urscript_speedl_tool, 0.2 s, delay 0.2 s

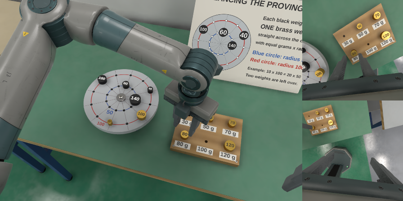R 278 415 57, 0 100 0, 79 0 -62, 128. L 84 637 318, -1 100 0, 79 0 -61, 42. Base. Camera 721, -2 84 54, 100 2 0

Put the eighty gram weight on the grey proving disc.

speedl(in_tool([0.000, -0.002, 0.000, 0.00, 0.00, 0.00]), a=5) # right
rq_move(0) # right
speedl(in_tool([-0.001, 0.000, 0.006, 0.00, 0.00, 0.00]), a=5) # left
rq_move(172) # left
set_base([0.000, 0.000, 0.00])
